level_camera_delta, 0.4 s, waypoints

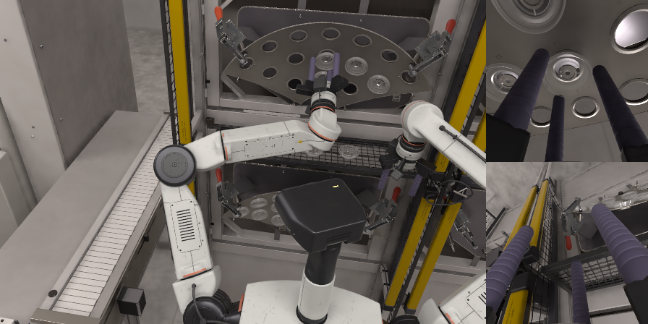R 462 765 954, 3 98 17, -97 7 -22, 83. L 253 490 1167, 14 -41 90, -99 -14 9, 64. Camera 1236, 1 59 81, 100 -2 0

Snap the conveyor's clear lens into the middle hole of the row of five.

R500500500500500500501 L502494515500500500483
